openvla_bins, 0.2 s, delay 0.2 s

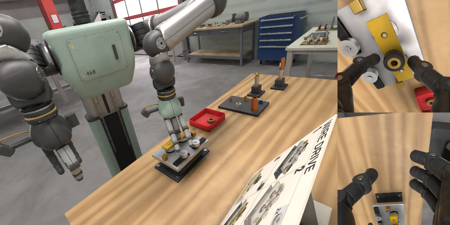R -237 139 456, 17 87 46, -70 -22 68, 44, tips 0 -32 145, 23 30 147, 0 30 146, -23 30 147. L 20 76 669, 17 87 47, -31 -40 86, 38, tips 0 29 145, 23 -102 129, 0 -27 147, -23 -102 129. Base. Camera 497, -17 -87 -46

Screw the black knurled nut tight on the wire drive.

128 128 128 128 128 128 89 128 128 128 128 128 128 128 128 128 128 128 128 128 128 128 128 128 128 48 128 126 128 128 128 128 128 131 128 128 128 128 128 128 128
